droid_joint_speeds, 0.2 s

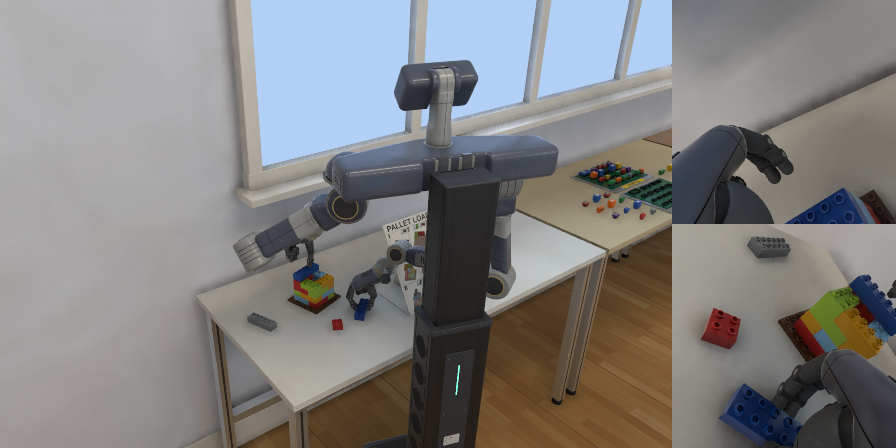R joints 3 -4 -49 91 9 -53 -19, 300 100 801, 0 0 -100, 48 88 0, 26, tips 15 25 124, 23 66 125, 7 66 125, -10 43 56, -22 42 51. L joints 64 56 -108 106 15 -83 90, 458 261 911, 0 0 -100, -81 -59 0, 53, tips 15 -13 124, 24 -80 126, 6 -80 125, -10 -41 61, -22 -40 56. Torso joints 675. Base. Camera -1215 609 1917, 86 -24 -46, -28 -96 -1

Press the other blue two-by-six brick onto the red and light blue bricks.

[0.00, -0.01, 0.00, 0.00, 0.00, 0.00, 0.00, 0.89, 0.000, 0.000, 0.000, 0.000, 0.000, 0.000, 0.000, 0.000, 0.000, 0.000, 0.000, 0.000, 0.000, 0.000, 0.000, 0.00, -0.01, 0.02, -0.18, 0.00, 0.17, -0.07, 0.45, 0.002, -0.006, 0.000, 0.000, 0.000, 0.000, 0.000, 0.000, 0.000, 0.000, 0.001, 0.009, -0.001, 0.002, 0.007, 0.000, 0.000, 0.000, 0.00]
